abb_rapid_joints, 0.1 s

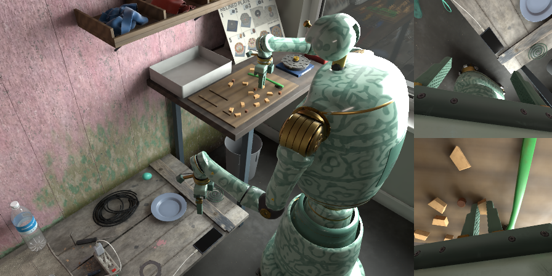R joints 78 53 -66 103 117 -119 77, 514 -292 847, 0 0 -100, 15 -99 0, 15. L joints 14 6 4 102 54 -131 73, 422 292 630, 0 0 -100, 47 -88 0, 110. Torso joints 230. Base. Camera -139 991 1746, 46 -60 -66, -80 -61 0
T_ROB_R: MoveAbsJ [77.7,53.5,-65.9,102.9,116.9,-119.2,77.3], vmax, fine, tool0;
T_ROB_R: g_MoveTo 14.6;
T_ROB_L: MoveAbsJ [14.1,6.0,3.8,102.3,53.7,-131.0,73.1], vmax, fine, tool0;
T_ROB_L: g_MoveTo 110.0;
Set_torso [229.5];
Set_base [0.0,0.0,0.0];

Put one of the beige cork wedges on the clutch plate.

T_ROB_R: MoveAbsJ [77.9,53.6,-65.9,103.0,117.2,-119.3,77.4], vmax, fine, tool0;
T_ROB_R: g_MoveTo 7.7;
